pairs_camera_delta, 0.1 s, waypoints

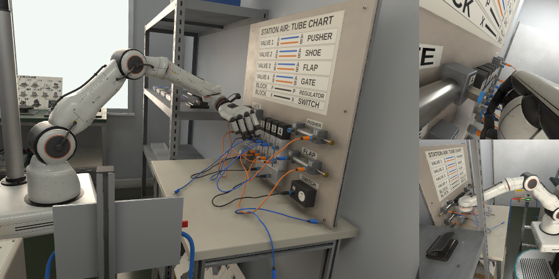R 180 5 1188, 39 92 3, 39 -14 -91, 0, tips 23 54 154, 26 79 157, 9 65 88, -14 62 79, -32 59 72. Base. Camera 1311, 8 -97 -24

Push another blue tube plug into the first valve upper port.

position x=+7 y=+0 z=+3 rotation rx=-0.1 ry=+0.0 rz=-0.4 thumb thumb_x=+5 thumb_y=+18 thumb_z=-10 index index_x=+4 index_y=-18 index_z=-11 middle middle_x=+0 middle_y=+0 middle_z=+0 ring ring_x=-1 ring_y=+0 ring_z=+0 little little_x=+1 little_y=+0 little_z=+0 | base forward=+0 left=+0 turn_left=+0.0
